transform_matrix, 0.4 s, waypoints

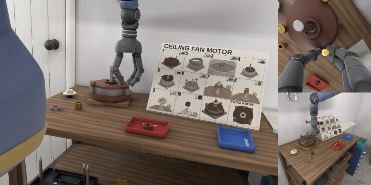R 832 -86 104, 0 0 -100, 66 -75 0, 14, tips 0 -20 177, 15 15 178, -15 17 178. Base. Camera -189 -428 350, 93 26 -26, 29 -96 7
matrix: 0.750 0.662 0.001 0.832 0.662 -0.750 -0.002 -0.086 0.000 0.002 -1.000 0.104; gripper: 0.014; thumb: 0.000 -0.020 0.177; index: 0.015 0.015 0.178; middle: -0.015 0.017 0.178
base: 0.000 0.000 0.000

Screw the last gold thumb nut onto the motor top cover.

matrix: 0.723 0.691 0.000 0.834 0.691 -0.723 0.000 -0.089 0.000 0.000 -1.000 0.103; gripper: 0.030; thumb: 0.000 -0.028 0.176; index: 0.015 0.025 0.178; middle: -0.015 0.025 0.178
